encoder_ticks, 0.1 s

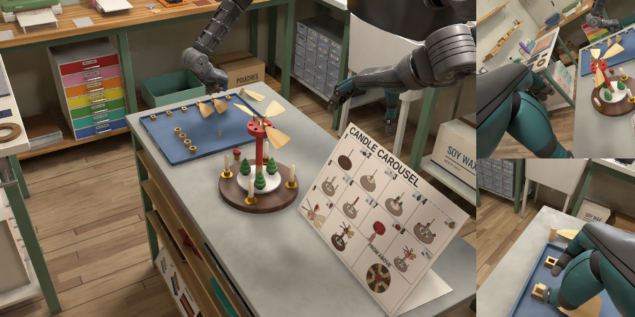R joints 37 62 -80 70 71 -88 -161, 307 -574 68, 0 -29 -96, -100 0 0, 9, tips 15 30 124, 15 64 125, 7 44 74, -10 40 66. L joints 43 103 -48 120 137 -53 -62, 400 344 460, 7 -16 -98, -40 90 -18, 96, tips 15 12 123, 21 -106 124, 4 -106 125, -13 -107 122. Torso joints 686. Base. Camera 1013 968 956, -38 -72 -58, -88 47 -1
2475,2753,1143,2849,2854,1051,218,9,15,30,124,15,64,125,7,44,74,-10,40,66,2538,3218,1506,3416,3607,1447,1339,96,15,12,123,21,-106,124,4,-106,125,-13,-107,122,686,0,0,2048

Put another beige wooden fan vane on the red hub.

2472,2745,1143,2835,2853,1055,213,10,15,29,124,15,64,125,7,44,74,-10,41,65,2538,3217,1506,3416,3607,1448,1339,96,15,12,123,21,-106,124,4,-106,125,-13,-107,122,686,0,0,2048
